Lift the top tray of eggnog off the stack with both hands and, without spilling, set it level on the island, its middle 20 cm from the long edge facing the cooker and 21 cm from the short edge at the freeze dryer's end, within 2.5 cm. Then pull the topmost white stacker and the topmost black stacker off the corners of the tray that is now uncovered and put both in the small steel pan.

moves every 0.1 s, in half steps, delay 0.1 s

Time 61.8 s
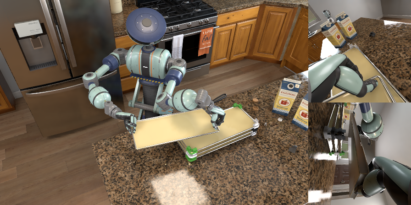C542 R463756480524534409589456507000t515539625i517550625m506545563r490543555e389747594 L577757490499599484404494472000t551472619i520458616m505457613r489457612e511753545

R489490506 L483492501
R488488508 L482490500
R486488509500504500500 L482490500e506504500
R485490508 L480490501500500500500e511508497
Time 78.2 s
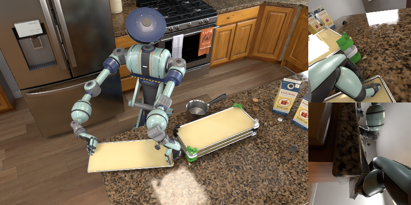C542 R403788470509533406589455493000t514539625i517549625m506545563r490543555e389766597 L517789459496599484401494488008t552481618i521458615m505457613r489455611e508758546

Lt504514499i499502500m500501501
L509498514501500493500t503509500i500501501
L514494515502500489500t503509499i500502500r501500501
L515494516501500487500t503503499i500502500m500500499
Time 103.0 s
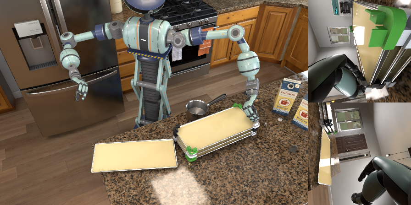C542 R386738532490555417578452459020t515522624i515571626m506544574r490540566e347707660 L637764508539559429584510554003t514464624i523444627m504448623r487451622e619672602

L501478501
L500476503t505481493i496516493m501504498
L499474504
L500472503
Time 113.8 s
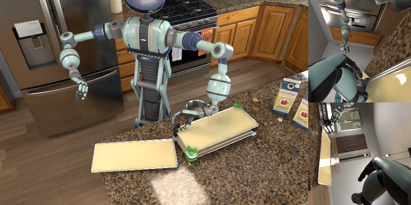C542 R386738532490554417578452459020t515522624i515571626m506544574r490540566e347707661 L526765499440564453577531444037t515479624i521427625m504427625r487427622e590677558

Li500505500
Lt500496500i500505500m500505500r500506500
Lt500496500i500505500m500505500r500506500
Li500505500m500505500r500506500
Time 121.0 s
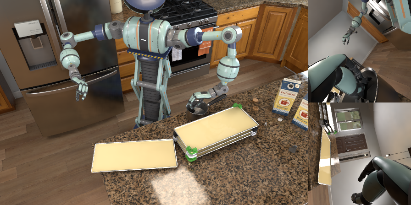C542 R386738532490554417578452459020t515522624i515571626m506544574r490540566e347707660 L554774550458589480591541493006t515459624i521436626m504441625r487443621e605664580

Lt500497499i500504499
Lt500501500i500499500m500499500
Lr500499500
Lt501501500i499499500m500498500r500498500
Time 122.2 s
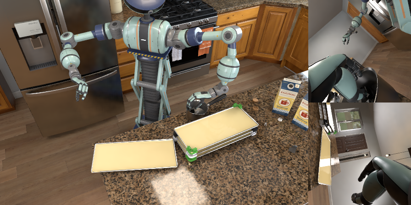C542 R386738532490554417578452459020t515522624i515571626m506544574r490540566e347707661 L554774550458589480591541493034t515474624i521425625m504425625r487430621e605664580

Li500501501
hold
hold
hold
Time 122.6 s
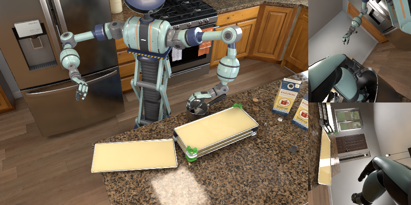C542 R386738532490554417578452459020t515522624i515571626m506544574r490540566e347707661 L554774550458589480591542493032t515475624i521426626m504430625r487430621e605664580

hold
Li500501500
hold
hold
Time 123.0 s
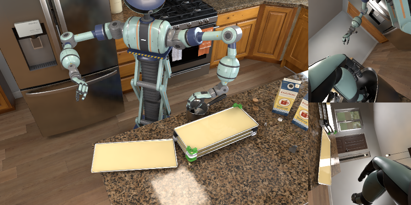C542 R386738532490554417578452459020t515522624i515571626m506544574r490540566e347707661 L554774550458589480591541493032t515475624i521426626m504430625r487430621e605664580

L502488504i500501500
L502474504i500502500
L502460504e480472493
L502446504i500503500e473460494
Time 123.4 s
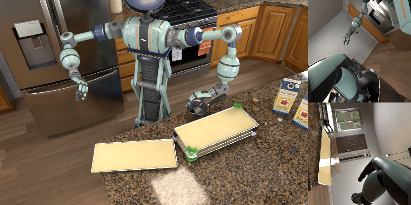C542 R386738532490554417578452459020t515522624i515571626m506544574r490540566e347707660 L554769550458589480591541493031t515475624i521428626m504430625r487430621e603659580

L504430504499500501500e470448503
L509420502496498504500e472444513
L520414502491494510500e481452524
L534414498484490515500e493464534
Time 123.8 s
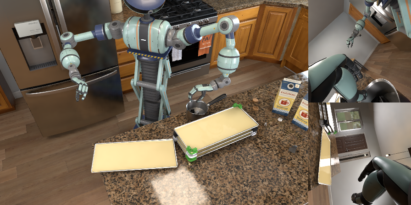C542 R386738532490554417578452459020t515522624i515571626m506544574r490540566e347707660 L555755549456587478590543493030t515475624i521430626m504430625r487430621e598645586

L542422495480488519500e506480538
L548432492478486521500e515494535
L546440493480486519500e517502529
L541450494481488518500e518506522
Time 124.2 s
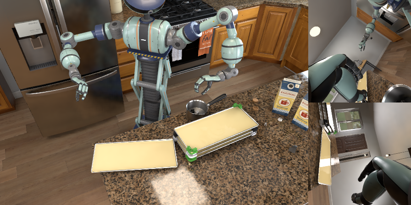C542 R386738532490554417578452459020t515522624i515571626m506544574r490540566e347707660 L564738547448576460584554495030t515475624i521430626m504430625r487430621e599640596

L531460496484490515500
L525470496488492511500
L518478498493494507500
L511486499495496506500
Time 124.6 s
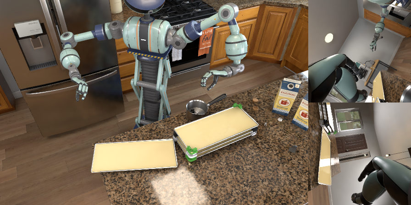C542 R386738532490554417578452459020t515522624i515571626m506544574r490540566e347707660 L570729544445566449578562495030t515475624i521430626m504430625r487430621e602641601

L506494503
hold
hold
hold
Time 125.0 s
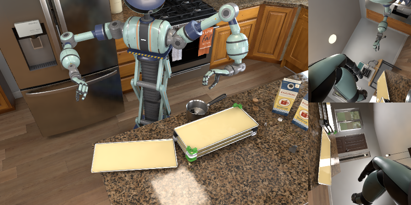C542 R386738532490554417578452459020t515522624i515571626m506544574r490540566e347707660 L571728544444564447577563495030t515475624i521430626m504430625r487430621e602641601

hold
hold
hold
hold
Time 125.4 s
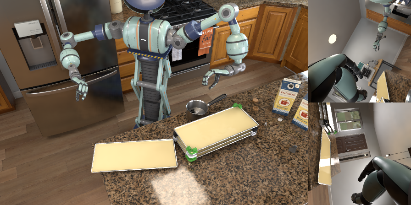C542 R386738532490554417578452459020t515522624i515571626m506544574r490540566e347707660 L571728544444564447577563495030t515475624i521430626m504430625r487430621e602641601

hold
hold
hold
hold
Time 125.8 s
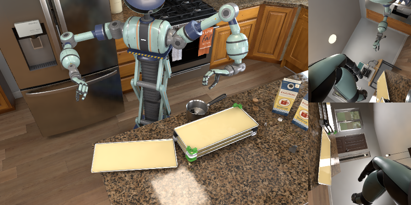C542 R386738532490554417578452459020t515522624i515571626m506544574r490540566e347707660 L571728544444564447577563495030t515475624i521430626m504430625r487430621e602641601

hold
hold
hold
hold
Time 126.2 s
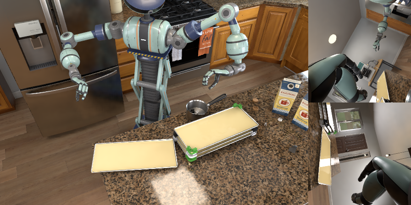C542 R386738532490554417578452459020t515522624i515571626m506544574r490540566e347707660 L571728544444564447577563495030t515475624i521430626m504430625r487430621e602641601

hold
hold
hold
hold
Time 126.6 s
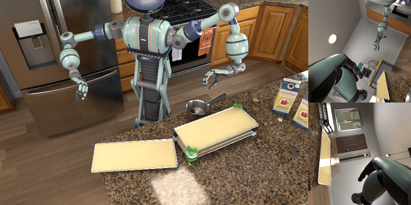C542 R386738532490554417578452459020t515522624i515571626m506544574r490540566e347707660 L571728544444564447577563495030t515475624i521430626m504430625r487430621e602641601

done
